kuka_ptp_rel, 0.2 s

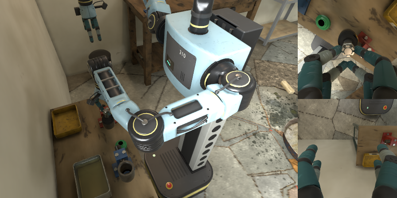R joints 19 121 -7 114 -58 91 107, 352 -408 334, 0 0 -100, 0 100 0, 112, tips 19 -66 131, 19 66 131, -19 66 131, -19 -66 131. L joints 80 5 -84 92 -100 95 31, 394 -68 154, -1 0 -100, 58 -81 0, 20, tips 18 19 130, 19 -17 131, -19 -5 131, -19 6 131. Torso joints 731. Base. Camera 457 494 778, -28 -63 -72, -91 41 0

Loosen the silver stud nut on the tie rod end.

R: PTP_REL {A1 -0.08, A2 0.00, A3 0.06, A4 -0.03, A5 0.00, A6 -0.01, A7 0.01}
L: PTP_REL {A1 -0.30, A2 -0.71, A3 0.44, A4 -1.39, A5 -0.29, A6 0.26, A7 9.93}
L: GRIP(5.1)
L: SET_thumb({thumb_x 0.9, thumb_y 1.3, thumb_z 0.2})
L: SET_index({index_x 0.0, index_y -2.1, index_z 1.0})
L: SET_middle({middle_x 0.0, middle_y -3.2, middle_z 2.1})
L: SET_ring({ring_x 0.0, ring_y 3.1, ring_z 1.2})
